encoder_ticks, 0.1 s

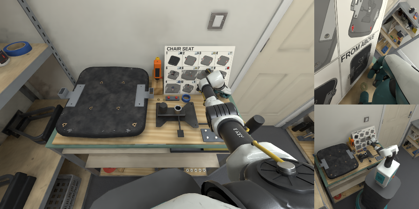R joints 45 27 27 -18 -66 82, 493 -620 17, 0 1 -100, -7 -100 -1, 17, tips 17 25 106, 17 69 108, 7 43 74, -10 40 66, -21 39 59. Torso joints 381. Base. Head -20 50. Camera 73 -32 677, 59 -22 -78, -34 -94 0
2560,2360,2358,1845,1300,2982,17,17,25,106,17,69,108,7,43,74,-10,40,66,-21,39,59,381,0,0,2048,1821,2617

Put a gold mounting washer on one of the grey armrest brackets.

2557,2358,2361,1845,1299,2985,17,17,25,106,17,70,108,7,43,74,-10,40,66,-21,39,59,381,0,0,2048,1822,2617
